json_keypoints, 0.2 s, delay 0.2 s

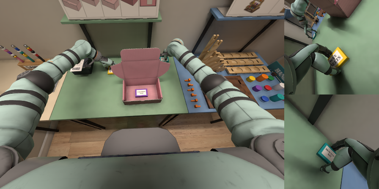R 691 -203 13, 0 0 -100, 100 -5 0, 63, tips 12 2 104, 18 78 105, 4 78 105. L 612 196 13, 12 0 -99, -3 100 0, 45, tips 13 -13 105, 18 -70 106, 3 -70 105. Base. Camera 130 -3 545, 45 -3 -89, -4 -100 1
{"right": {"points": [691.4, -202.8, 132.8, 649.4, -200.5, 12.9, 732.5, -204.7, 12.6], "thumb": [12.4, 2.0, 104.4], "index": [18.1, 77.7, 105.4], "middle": [3.5, 77.9, 105.4]}, "left": {"points": [597.7, 195.7, 132.1, 611.0, 228.1, 12.8, 612.8, 163.1, 13.0], "thumb": [13.0, -12.6, 104.9], "index": [18.0, -70.0, 105.5], "middle": [3.0, -70.4, 105.3]}, "base": [0.0, 0.0, 0.000]}

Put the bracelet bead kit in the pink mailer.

{"right": {"points": [691.4, -202.7, 132.7, 656.1, -200.8, 12.9, 725.9, -204.3, 12.6], "thumb": [12.4, 9.3, 104.4], "index": [18.1, 70.6, 105.4], "middle": [3.5, 70.4, 105.4]}, "left": {"points": [597.7, 195.6, 131.7, 611.2, 221.0, 12.5, 612.6, 170.5, 12.6], "thumb": [13.8, -28.9, 102.1], "index": [17.8, -58.6, 104.7], "middle": [3.1, -64.5, 104.4]}}
